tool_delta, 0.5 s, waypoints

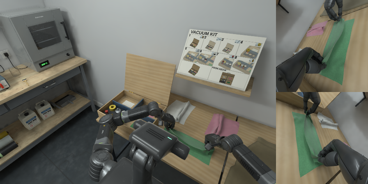R 375 845 526, 0 100 0, -16 0 99, 0, tips 15 39 125, 22 52 126, 4 51 126, -12 47 121, -28 49 110. L 164 848 684, -1 100 0, -99 -1 -16, 0, tips 17 -43 124, 21 -57 125, 5 -50 127, -13 -47 122, -27 -49 109. Base. Camera 903, -3 60 80, 100 6 0

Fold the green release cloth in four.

R512488520500500500500t504535482i497479490m501490495r500500500l500500500 L511512519500500500500t501478491i499511496m500508496l500500500 B500500500
